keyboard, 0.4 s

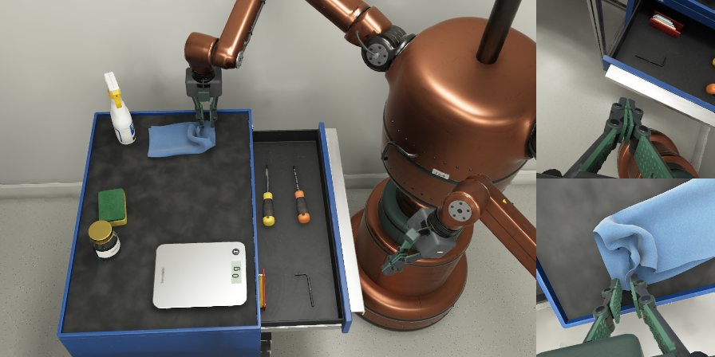R -148 1246 1106, -1 100 0, -100 -1 -5, 17. L 315 1206 617, -42 90 -10, -23 0 97, 0. Camera 1369, 2 81 59, 100 -2 0

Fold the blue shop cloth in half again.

R> d5 x11
